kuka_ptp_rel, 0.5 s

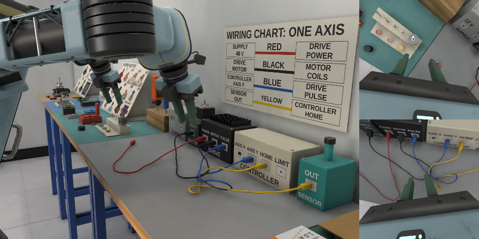R joints 126 61 -105 120 81 -67 40, 492 -256 166, 36 15 -92, 37 -93 0, 28. L joints 115 51 -94 130 -111 92 -78, 440 230 149, 34 15 -93, 40 -92 0, 53. Torso joints 454. Base. Camera 78 -989 350, 46 86 -22, 88 -47 0

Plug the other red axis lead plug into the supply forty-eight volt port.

R: PTP_REL {A1 3.22, A2 21.06, A3 4.50, A4 4.79, A5 11.55, A6 -4.17, A7 -30.05}
L: PTP_REL {A1 -3.94, A2 -17.91, A3 -0.12, A4 -12.43, A5 1.67, A6 6.12, A7 24.17}
L: GRIP(33.1)
